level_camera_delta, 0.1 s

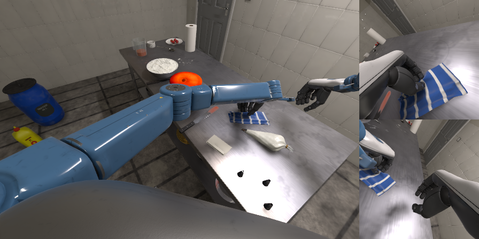R 660 515 560, 0 100 0, -11 0 99, 30, tips 22 41 176, 30 93 178, 6 92 178, -17 93 173, -39 96 155. L 432 631 629, 0 100 0, -9 0 -100, 10, tips 21 -51 177, 29 -83 178, 6 -80 178, -18 -79 173, -40 -81 156. Camera 652, 0 75 67, 100 0 0

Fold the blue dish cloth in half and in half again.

R500500500500500500501t500500500i500500500m500500500r500500500l500500500 L499505500500500500492t500496500i500504500m500505500r500506500l500506500
